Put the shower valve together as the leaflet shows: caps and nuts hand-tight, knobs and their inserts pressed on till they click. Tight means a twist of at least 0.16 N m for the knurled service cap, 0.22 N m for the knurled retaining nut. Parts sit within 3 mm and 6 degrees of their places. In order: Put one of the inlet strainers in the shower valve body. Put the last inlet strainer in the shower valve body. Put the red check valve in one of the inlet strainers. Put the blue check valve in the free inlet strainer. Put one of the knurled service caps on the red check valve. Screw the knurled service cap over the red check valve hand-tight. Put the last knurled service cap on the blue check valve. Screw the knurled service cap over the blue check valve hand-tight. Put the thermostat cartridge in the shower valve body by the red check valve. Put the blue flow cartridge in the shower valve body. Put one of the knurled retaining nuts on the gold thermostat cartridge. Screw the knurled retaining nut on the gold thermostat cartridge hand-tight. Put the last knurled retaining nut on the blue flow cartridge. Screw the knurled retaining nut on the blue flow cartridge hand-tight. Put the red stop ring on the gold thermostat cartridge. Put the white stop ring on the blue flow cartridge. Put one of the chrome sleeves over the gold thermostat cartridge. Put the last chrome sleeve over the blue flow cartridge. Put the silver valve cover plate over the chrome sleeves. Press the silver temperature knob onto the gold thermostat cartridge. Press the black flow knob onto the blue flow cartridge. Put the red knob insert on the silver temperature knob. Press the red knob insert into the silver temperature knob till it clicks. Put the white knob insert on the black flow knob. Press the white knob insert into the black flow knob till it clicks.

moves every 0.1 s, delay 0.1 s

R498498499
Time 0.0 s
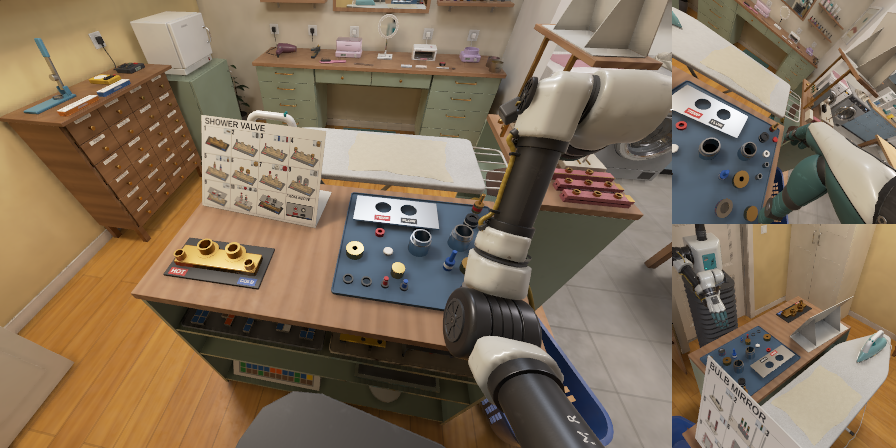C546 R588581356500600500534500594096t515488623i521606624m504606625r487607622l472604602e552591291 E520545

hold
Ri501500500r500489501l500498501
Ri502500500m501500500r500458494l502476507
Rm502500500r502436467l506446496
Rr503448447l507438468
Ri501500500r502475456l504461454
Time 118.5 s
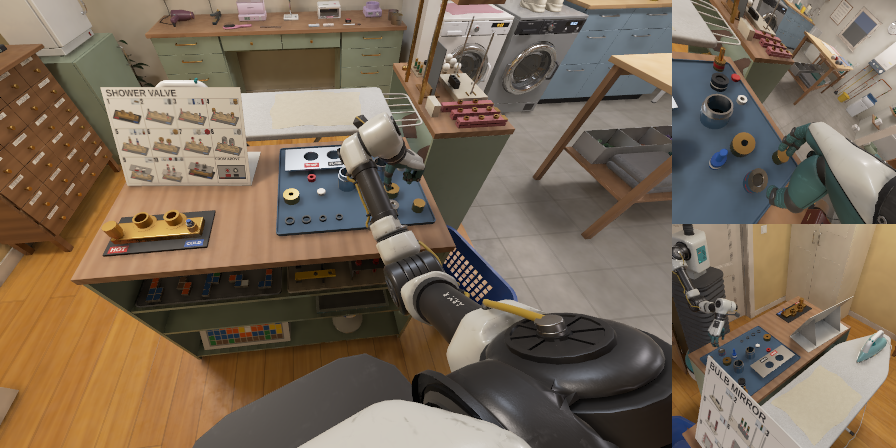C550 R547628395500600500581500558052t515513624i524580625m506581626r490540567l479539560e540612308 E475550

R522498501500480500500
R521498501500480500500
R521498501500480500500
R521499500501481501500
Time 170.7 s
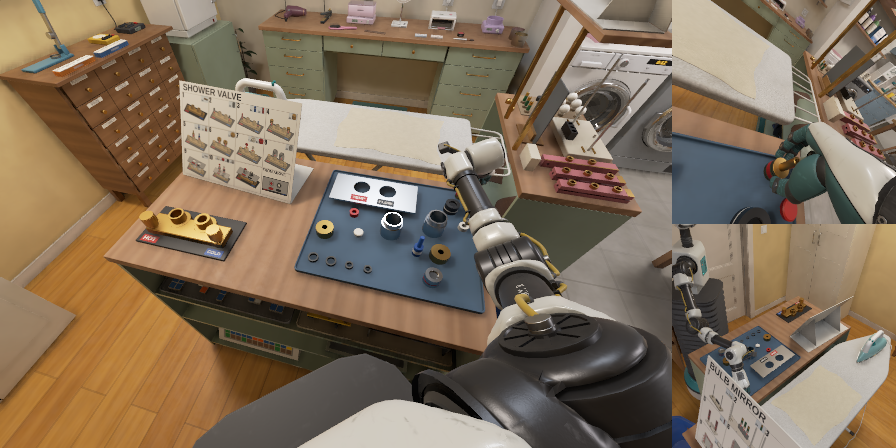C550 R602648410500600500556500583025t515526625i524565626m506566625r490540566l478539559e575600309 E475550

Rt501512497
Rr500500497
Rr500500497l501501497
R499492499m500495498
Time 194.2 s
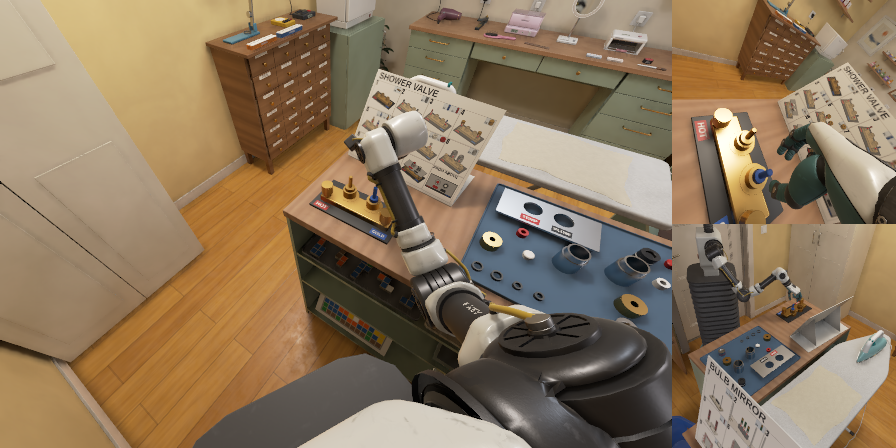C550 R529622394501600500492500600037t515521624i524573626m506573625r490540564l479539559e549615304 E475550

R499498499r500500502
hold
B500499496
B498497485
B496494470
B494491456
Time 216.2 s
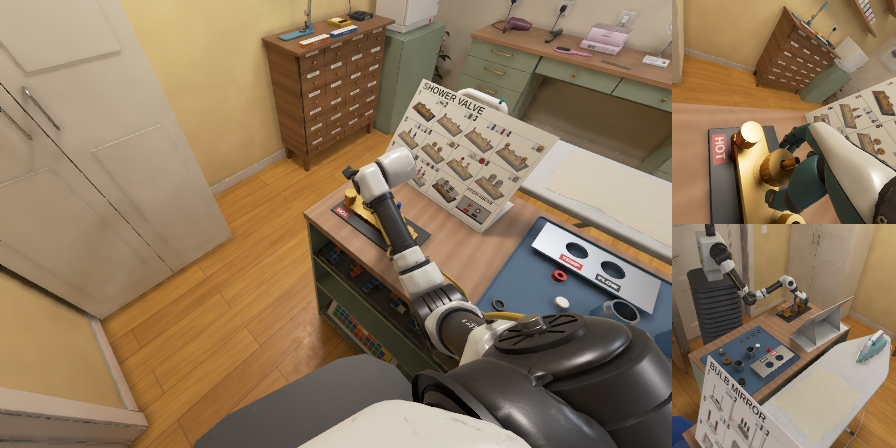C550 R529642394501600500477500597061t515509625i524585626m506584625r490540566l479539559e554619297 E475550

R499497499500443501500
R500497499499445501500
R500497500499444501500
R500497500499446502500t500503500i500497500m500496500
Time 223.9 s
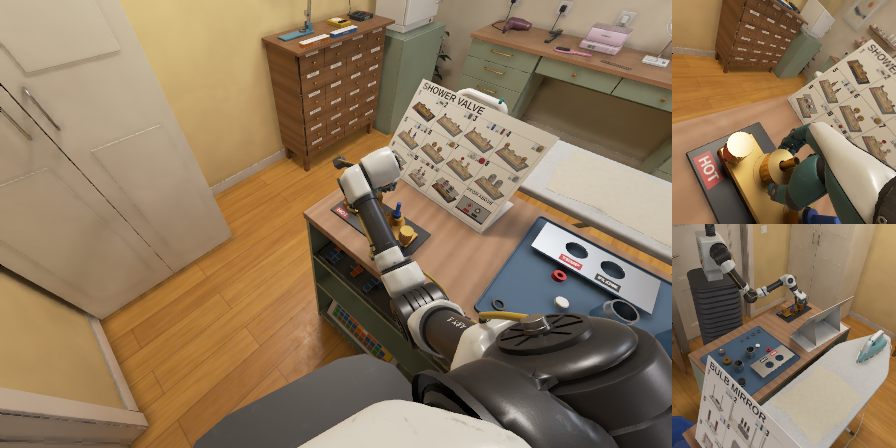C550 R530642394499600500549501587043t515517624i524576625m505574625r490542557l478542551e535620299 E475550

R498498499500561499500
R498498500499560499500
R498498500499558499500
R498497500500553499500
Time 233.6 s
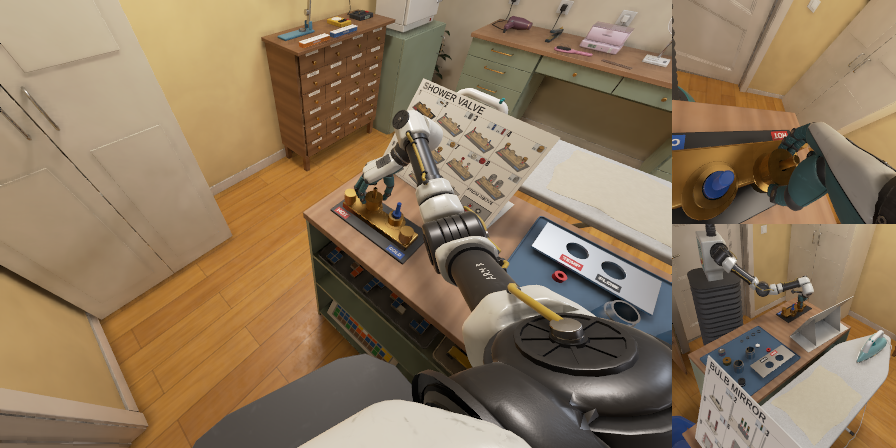C550 R529643394500600501401500490045t514515625i524577626m506575626r490540566l479539560e553597320 E475550

R501498498499499500500t502519496i499492498m500493497r500500497l500500498
R500498498499503500500t503529492i498484497m500486495
R500498498500519499500t504529492i498484497m500484495r500500497l501500497
R500497498500535499500t504530492i498482497m500482495r500500497l501501497
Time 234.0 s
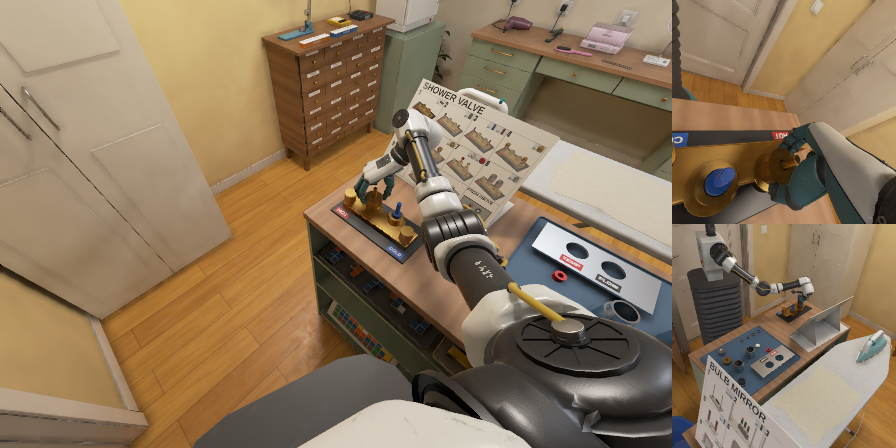C550 R529643394500600500400500492043t514518624i524577625m506576625r490540564l479539558e555599319 E475550

R500497497500545500500
R500498498500551501500r500500497l500500498
R499498498500555500500t504531491r500500497l500500498
R499498498500555500500
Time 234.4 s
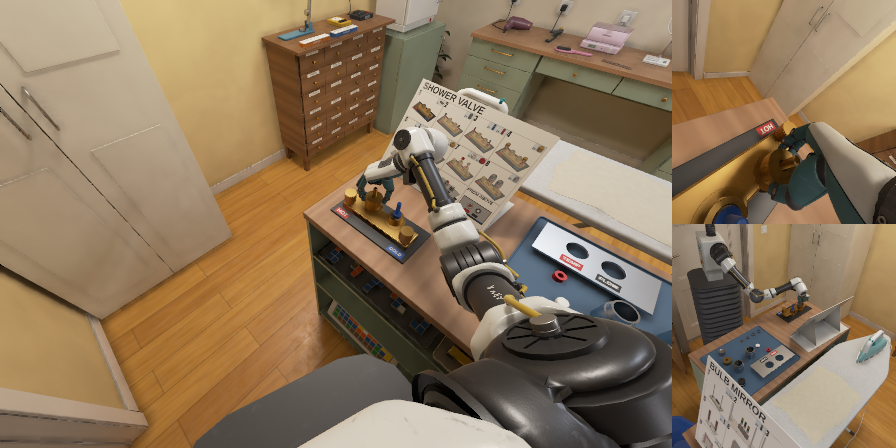C550 R529643394500600500414500551043t514518624i524577625m506575625r490540560l479540555e564610305 E475550

R498498498500555500500r500501497l500501498
R498498498500557500500
R498498499500560499500
R498498499500561499500r500501499l500501498
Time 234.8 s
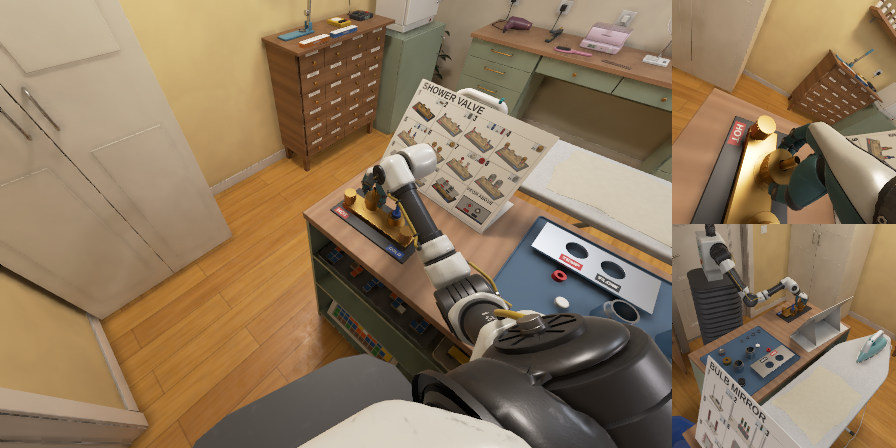C550 R529643394499600499473500596043t514518624i524576625m506575625r490541557l478541552e553619297 E475550

R498498499500561499500
R498498500500560499500
R498498500500560499500m500484495r500501499
R498498500499561499500
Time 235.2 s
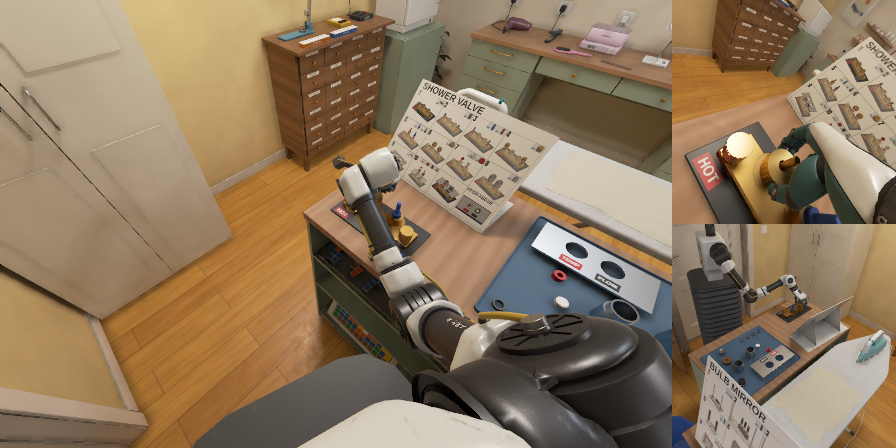C550 R530643394499600500551501586043t514517624i524576625m506574625r490542557l478541551e533619299 E475550

R498498500499561499500
R498498500499559499500
R498498500500555499500t506532491r499501500
R499498500500547499500
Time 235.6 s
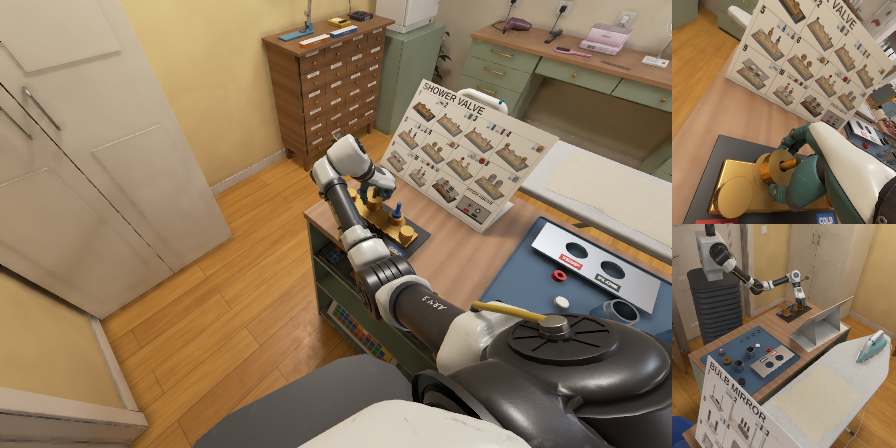C550 R530643394499600500597501523043t513517624i524576625m506575625r490542556l478542551e521606312 E475550

R499498501499537499500
R499498501499532500500
R499498501500529500500
R499498500500521500500
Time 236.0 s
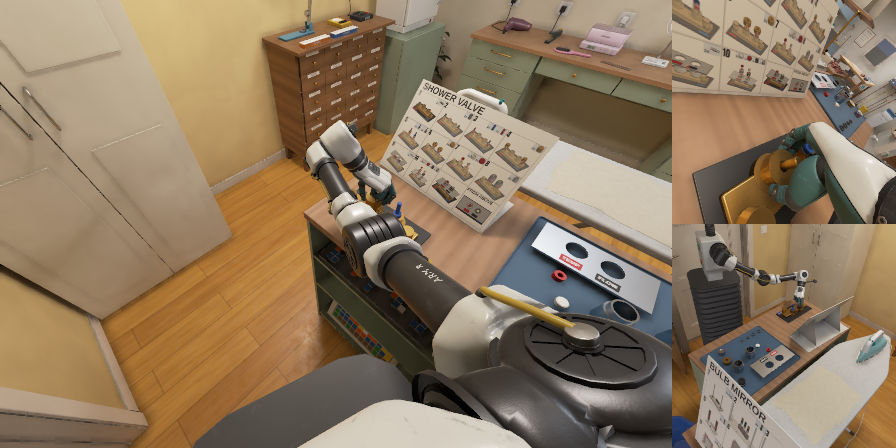C550 R530643394500600500596500473043t513517624i524576625m506575625r490543556l478542551e516590323 E475550

hold
hold
Rt508532491
hold
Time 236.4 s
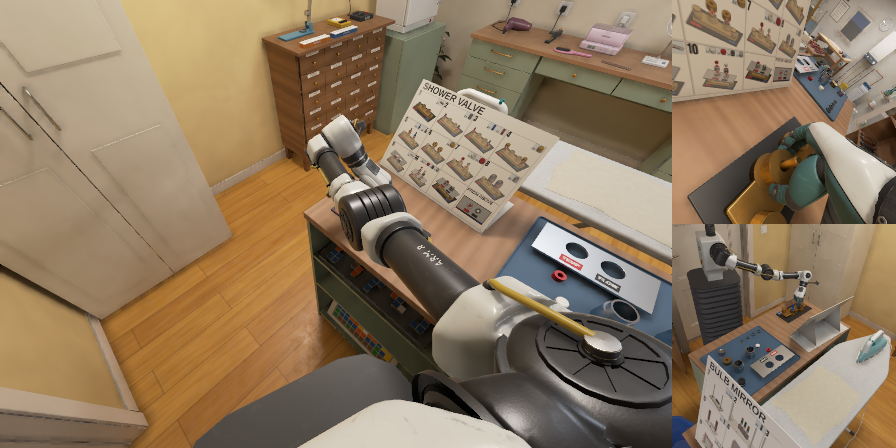C550 R529643394500600499592500460043t513518624i524576625m506575625r490543556l478542551e516585325 E475550

Rt505520496i499490498m500490497
R500498501t500503500i500498500m500498500
R500498501501499500500t499498500i500502500m500502500
Rt499496500i500503500m500504500
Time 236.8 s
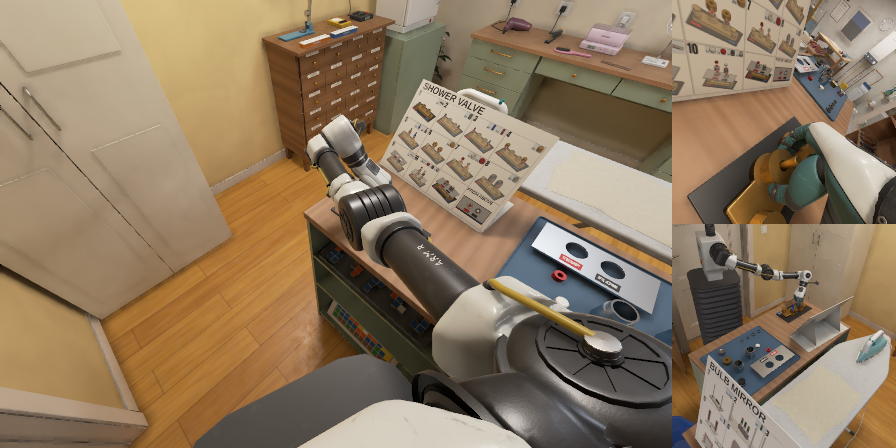C550 R529643394500600500592500461046t513516625i524577625m505576626r490543556l478542551e516585325 E475550

R500498500500494500500t501492500i500507500m500507500r500499501l500499501
R499497499500484500500t502491500i500509500m501509500r500500503
R499498497500474500500t502495500i500505500r500498506l500499504
R499498496500469500500m501502500r500499504
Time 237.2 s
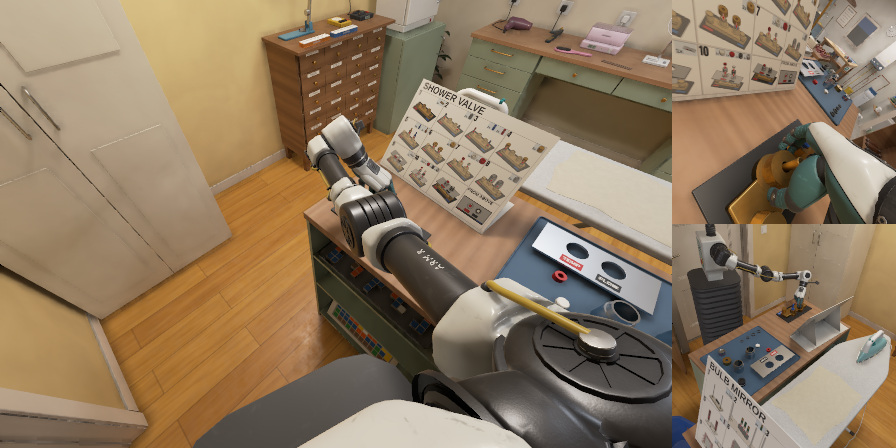C550 R529643394500600500598500479063t514508625i524586625m506586626r490542559l478540552e517594320 E475550

R500498497500463500500r501497504l501499506
R499498499500455500500t500501500r500498503l501500503
R500499499501447500500r500499503l500500503
R500498499501443500500r500500502l500500502
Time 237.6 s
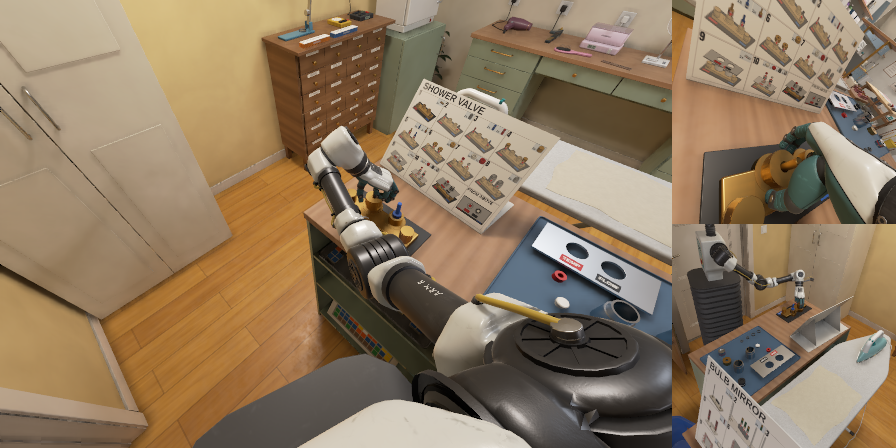C550 R529643394499600499596501527061t515508624i524585625m507585626r490539563l478540557e523610308 E475550

R500498498501441500500r500500502
R500497498501441500500r500501502
R500498499500441500500
R500498499500440500500l501499501
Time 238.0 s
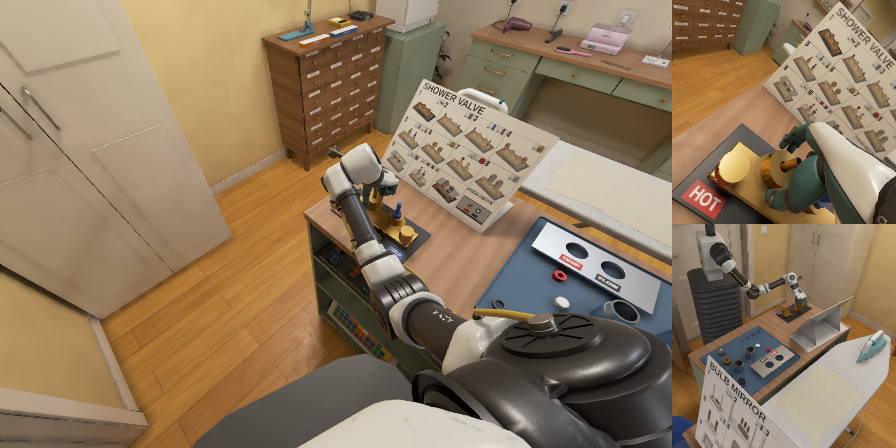C550 R529643394500600500548500588061t515509624i524585625m507585626r490540566l478540559e538620298 E475550

R500498499500441501500
R499498499501441501500
R499497499500442501500
R499497499500441501500
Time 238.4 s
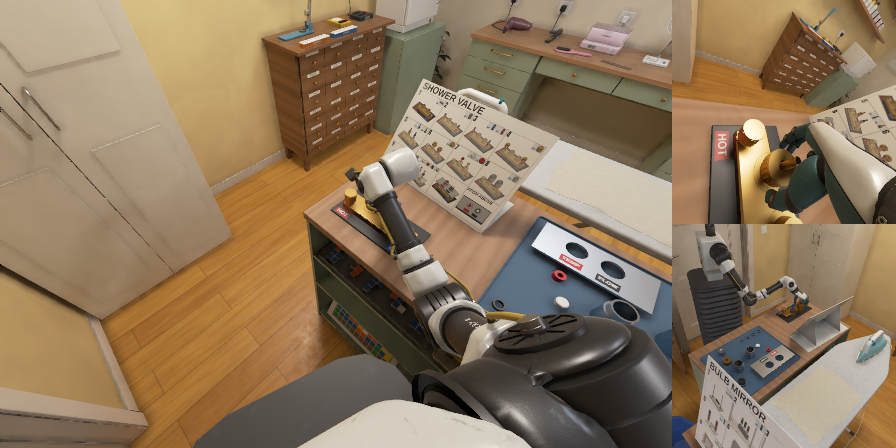C550 R529643394501600500470500595061t515509624i524585625m507585626r490540566l479539560e557618298 E475550

R500497500500443502500
R500498500500445502500
R500497500499446501500
R500497500499449501500
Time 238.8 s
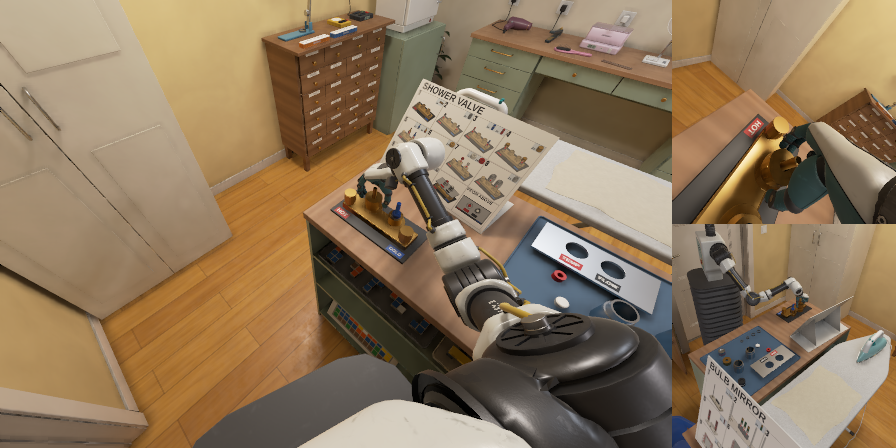C550 R529643394501600501413501549061t515509624i524585625m507585626r490540566l479539560e562607309 E475550

R499497500499451501500t500501500i500499500m500499500
R498497498500462501500t500512500i500488500m500488500
R497497496500479501500m501488500
R498497496500493500500t500511500i500488500m500495500
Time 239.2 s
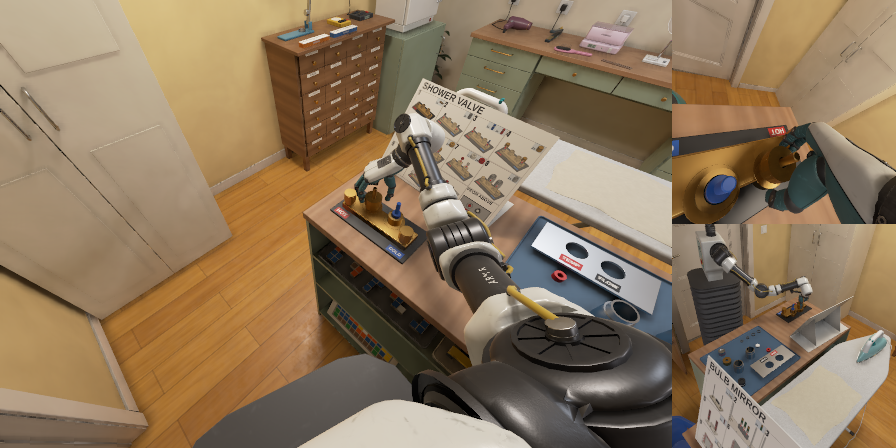C550 R529643394500600500400500493049t515514625i524579626m506577626r490540566l479539560e553597320 E475550

Rt500504499i499498499m500498498r500500499l500500499
R501498498499499500500t502517497i499494499m500493497r500500497l500500498
R501498498t504528493i498488497m500487495l501500497
R500497498500510499500t504530492i498485497m500485495r500500497
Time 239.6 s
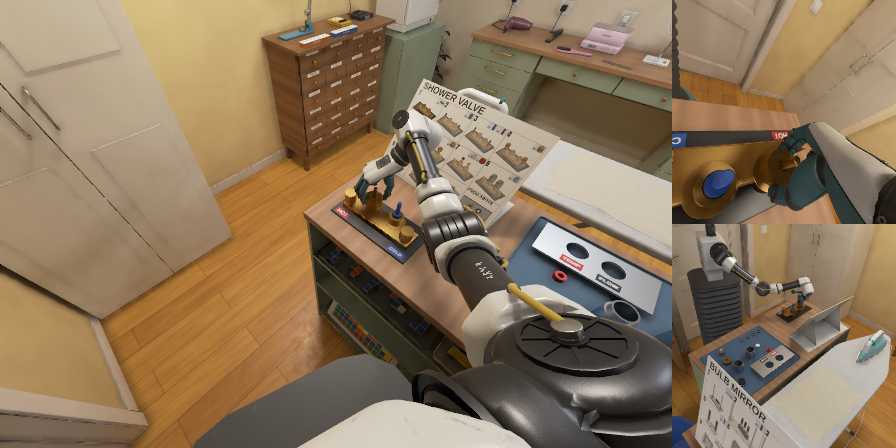C550 R529643394499600500401499489044t514517624i524577625m506575625r490540565l479539559e552596321 E475550

R500497498500526499500t504531492i498482497m500482495r500500497l501501497
R500497497500539500500r500500497
R500497497500547500500r500500497l500500498
R500498497500552500500t504531491r500500497l500500498
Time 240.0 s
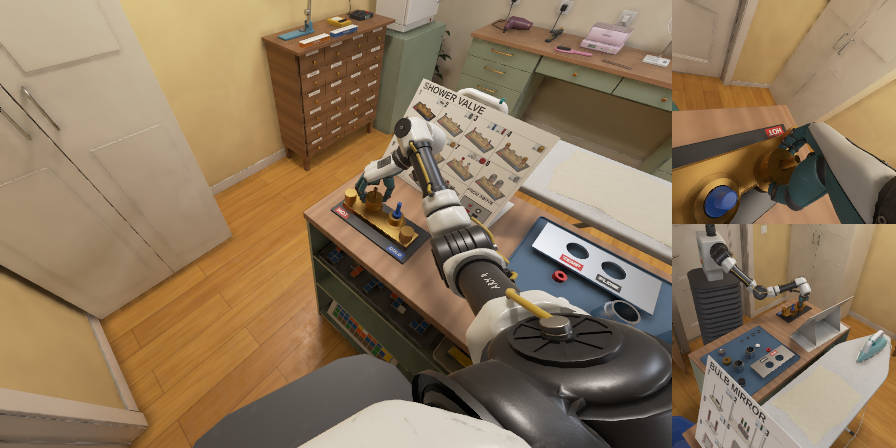C550 R529643394500600500406500533043t514517624i524576626m506575625r490540561l479540555e561606310 E475550

R499498498500555500500
R499498498500555500500r500501497l500501498
R499498498500556500500
R498498498500558499500
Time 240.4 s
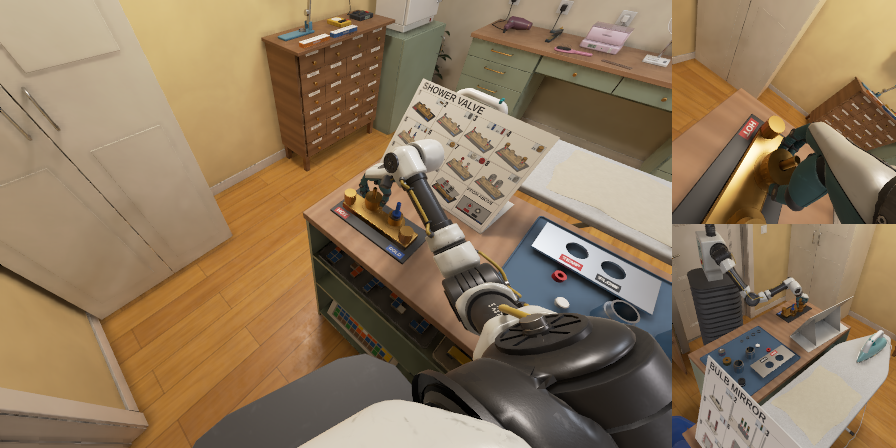C550 R529643394500600499444500583043t514518624i524576626m506575625r490541558l479540553e560616299 E475550

R498498499500560499500r500501499l500501499
R498498499500562499500
R498498499500562499500
R498498499500561499500t505531492i498485497m500484495r499501499l500501499
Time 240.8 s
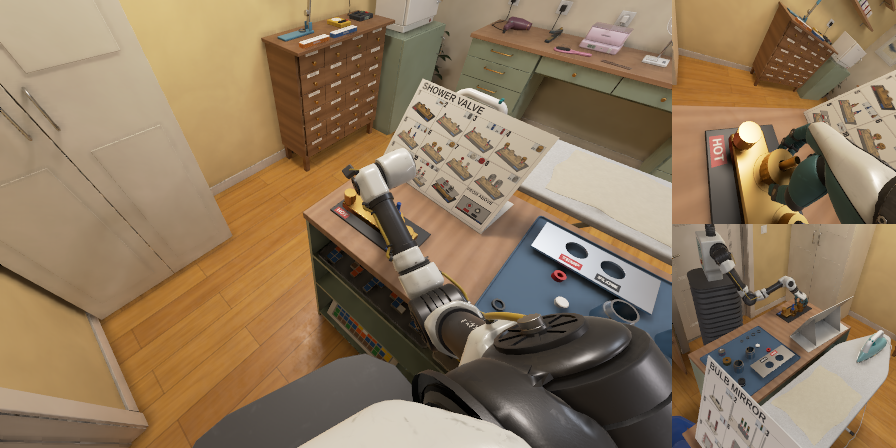C550 R530643394499600500521500598043t514517624i524576626m506574625r490542557l478541552e540621297 E475550

R498498500499561499500
R498498500499560499500
R497498501499560499500t505530493i498486497m499485496r500501499
R498498501500557499500m499486496
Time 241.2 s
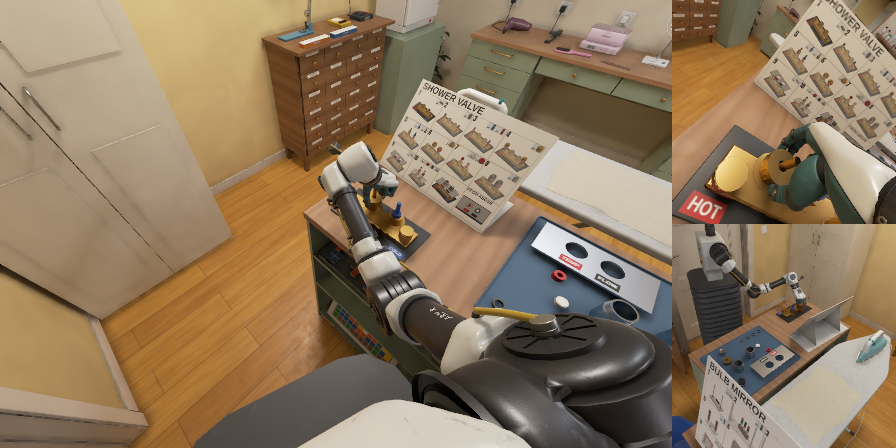C550 R530643394499600500585501552043t514517624i524575626m506574625r490542556l478542551e524612307 E475550

R498498501500553499500t506529493
R498498501500543499500i498487497
R498498501500534500500t507530492
R499498501500530500500t507531492i498485497m501485495
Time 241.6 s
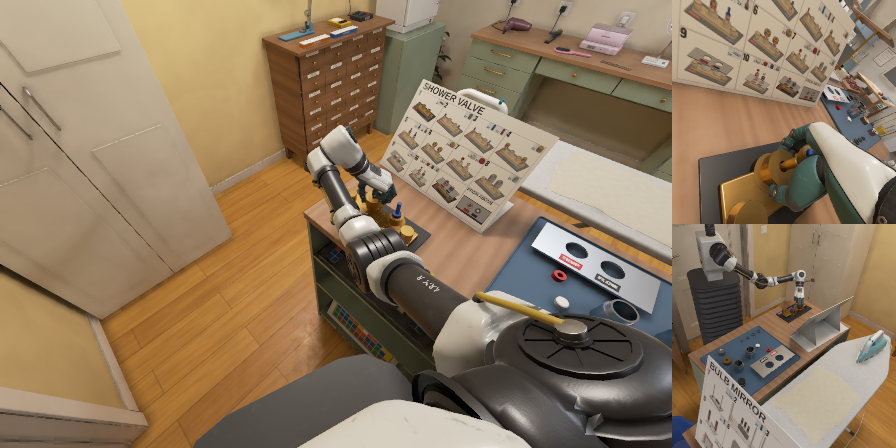C550 R530643394500600500599500489043t513517624i524575625m505574625r490543556l478542551e518597319 E475550

R499497501500526500500t507532491m501484495
R499497501500517500500
hold
Ri498484496
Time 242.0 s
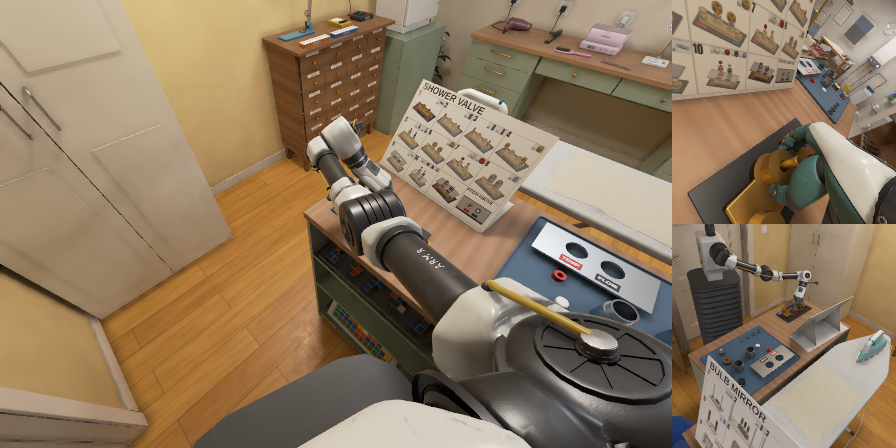C550 R529643394500600499592500460043t513518624i524576625m505575626r490543556l478542551e516585325 E475550

Rt508532491
Rt507530492i498484497
Rt503515498i499492499m500492498
Rt499500500i500500501m500501500
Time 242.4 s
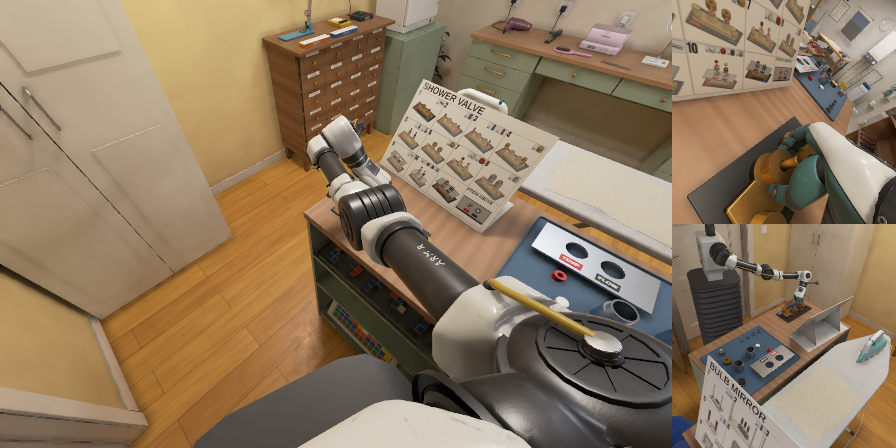C550 R529643394500600499592500460043t514517624i524576625m505574626r490543556l478542551e516585325 E475550

R500497501501499500500t500498500i500502500m500502500
R500498501501498500500t500496500i500504500m500504500
R500498500500491500500t502490500i500510500m501509500r500498502l500499502
R499498499500481500500t502492500i500508500m501509500r500499504l500499503
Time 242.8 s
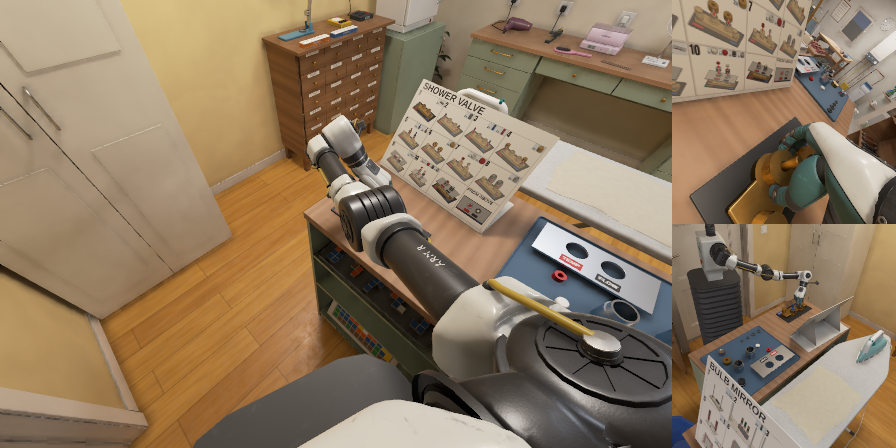C550 R530643394500600500593500462050t513514624i524579626m505579626r490543556l478542551e516587324 E475550

R499498497500474500500t502496500i500503500r500497505l501498506
R499498497500470500500m501501500r500499506l501499503
R500498498500462500500
R499498499500452500500t500501500r500501504l500500502
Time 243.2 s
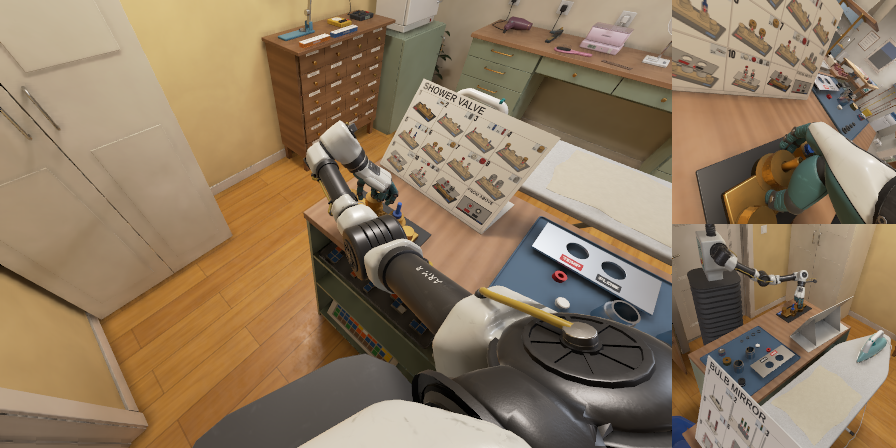C550 R529643394500600500600500505062t515508624i524585626m506586626r490540563l478540556e520603314 E475550

R500499498500447500500r500500502
R500498498501445500500m500499499r500500502
R500498498501445500500l500500502
R500497499501445500500r500500501
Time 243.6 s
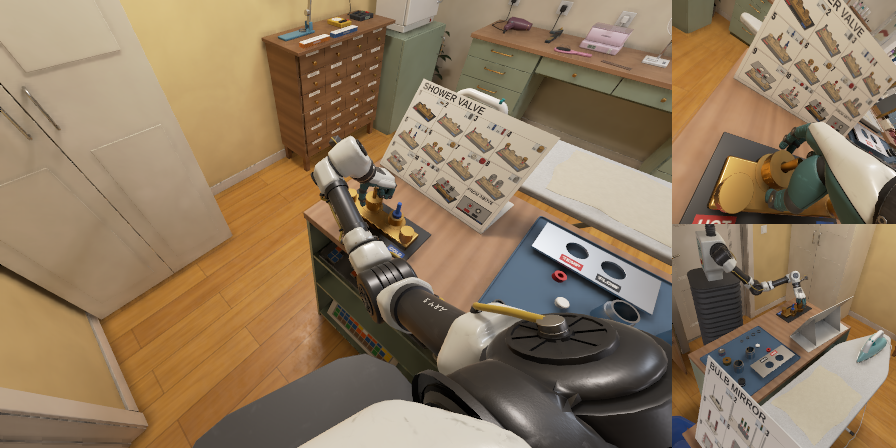C550 R529643394500600500577501564061t515509624i524584626m507585625r490540565l478540558e529617301 E475550

R500498499500444500500
R500498499500445501500l501499501
R500498499500445501500
R499497499501445501500
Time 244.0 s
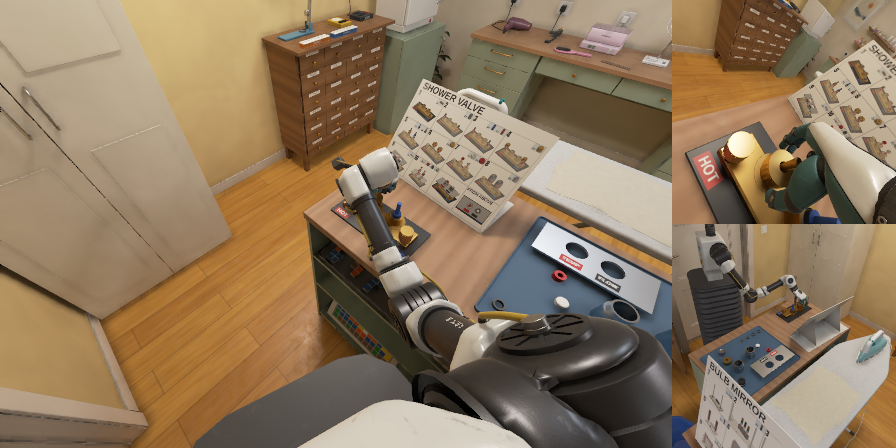C550 R530643394500600499513501599060t515509624i524584626m507584625r490540566l479539559e547620297 E475550

R499498499500444501500
R499498499500445501500
R500498499500445501500
R500497500500445501500
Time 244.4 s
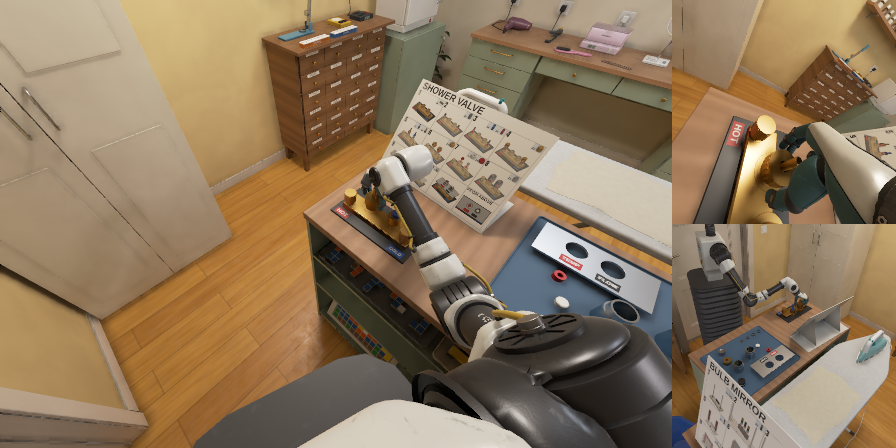C550 R529643394501600500442501581060t515509624i524584626m507584625r490540566l479539560e562614302 E475550

R500497500499445501500
R500497500499447501500t500505500i500496499m500495500
R499496499499463502500t500512500i500489499m500488500
R499496498500482502500t500512500i500488500
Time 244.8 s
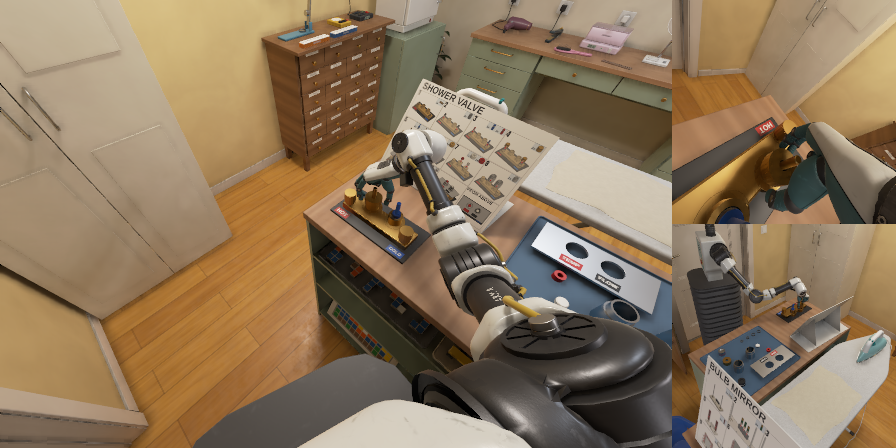C550 R529643394500600500402500519051t515513624i524580625m506579625r490540566l479539560e559603314 E475550

R500497498500495500500t500507500i500493500m500494500
R501498498500498500500t501509499i499498500m500498499r500500499l500500499
Rt502521495i499492498m499492497r500500497l500500497
R500498498500501500500t502531492i499486497m499487496l501500497
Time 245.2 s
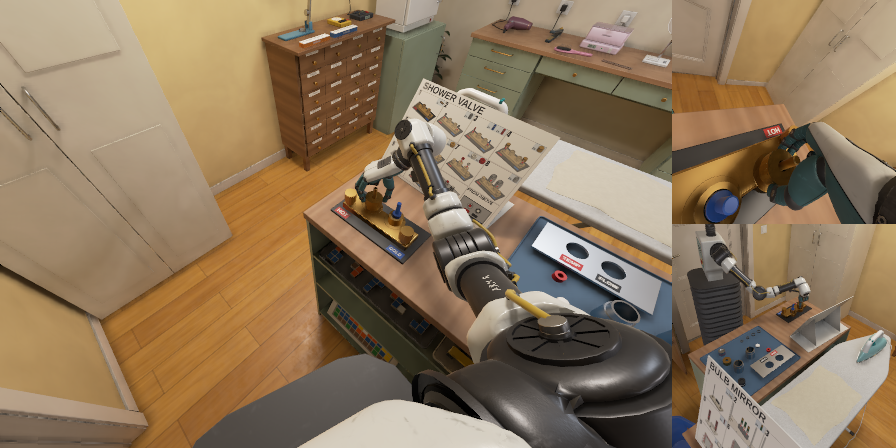C550 R529643394500600500401500513045t515516625i523577626m506576625r490540565l479539559e558602315 E475550

R500498498500518499500t502529492i499485497r500500497
R499498498500538499500t503531491i498482496m500483495r500500497l501501497
R499498498500550500500
R499498498500553500500r500500497
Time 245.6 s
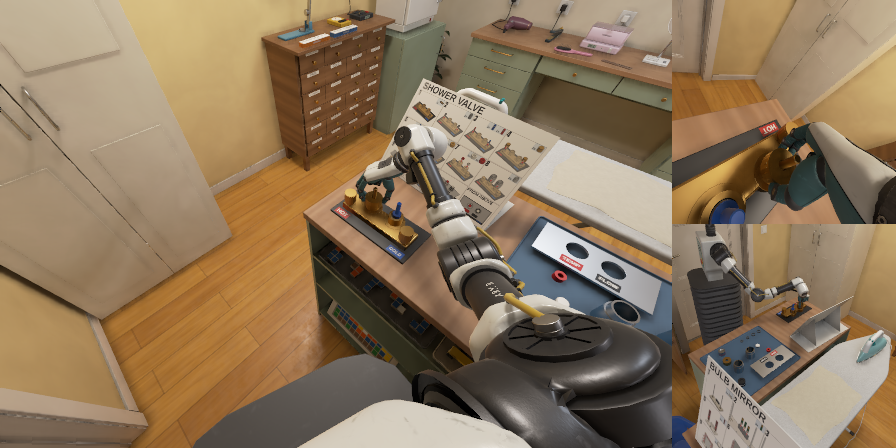C550 R529643394500600500415500552043t514518624i523577625m506576625r490540561l479540555e563609307 E475550

R499498499500554500500r500500497l500500498
R498498499500556500500
R498498499501557499500r500501497l500500498
R498498499500557499500
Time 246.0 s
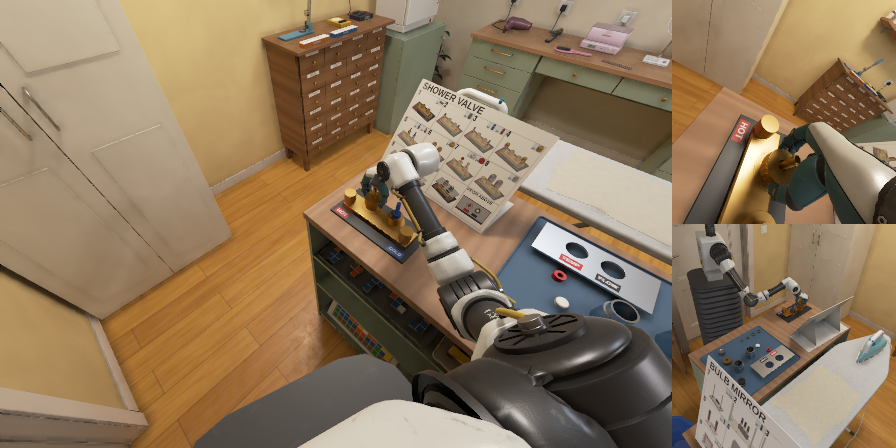C550 R529643394499600499463500593043t514518624i523576625m506575625r490540559l479540553e556618297 E475550

R498498499500557499500
R498499500500557499500i499483497m500485496r499501499l500501499
R498498500500557499500
R498498500499557499500
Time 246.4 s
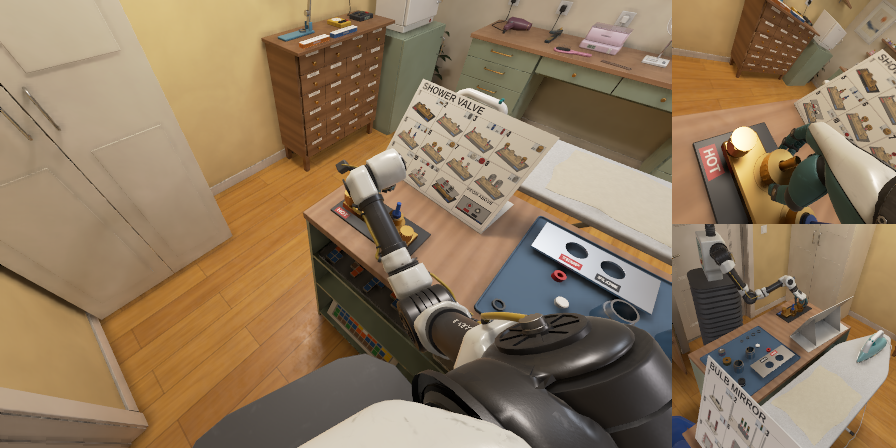C550 R530643394499600500547500588043t514517624i524575625m506574625r490542557l479541551e536620298 E475550

R498498500499554499500i498485497r500502499l500501499
R498498499499550499500
R498498499499545499500
R499498499499540499500t508533491
